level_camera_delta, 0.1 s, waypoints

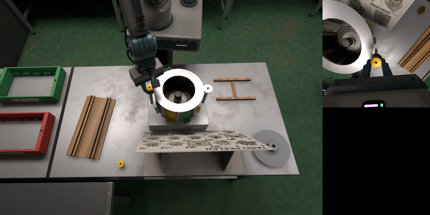R -65 643 398, 0 100 0, -88 0 -48, 29. Base. Camera 848, -2 90 43, 100 3 0

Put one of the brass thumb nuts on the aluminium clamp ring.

R503502501500562500471 B500500500
